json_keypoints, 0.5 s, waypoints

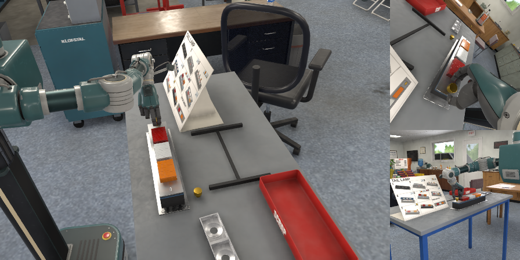R 469 140 93, 1 0 -100, 10 -100 0, 38, tips 15 20 124, 24 74 126, 7 73 125, -10 40 66, -21 39 60. Base. Camera 569 -887 828, 4 78 -62, 99 -9 -5
{"arm": {"points": [467.4, 140.0, 213.4, 465.7, 168.6, 93.3, 471.3, 110.8, 93.5], "thumb": [14.9, 20.2, 124.1], "index": [23.9, 73.7, 125.6], "middle": [6.6, 73.0, 125.4], "ring": [-9.8, 40.3, 66.2], "little": [-21.0, 38.8, 60.0]}, "base": [0.0, 0.0, 0.000]}

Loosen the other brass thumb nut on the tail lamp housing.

{"arm": {"points": [467.4, 140.3, 213.0, 467.2, 149.9, 93.0, 469.2, 130.0, 93.1], "thumb": [17.6, 50.2, 115.6], "index": [22.4, 55.6, 121.6], "middle": [5.6, 55.3, 120.5], "ring": [-9.8, 40.3, 63.2], "little": [-20.6, 38.8, 56.9]}, "base": [-0.1, 0.0, 0.000]}
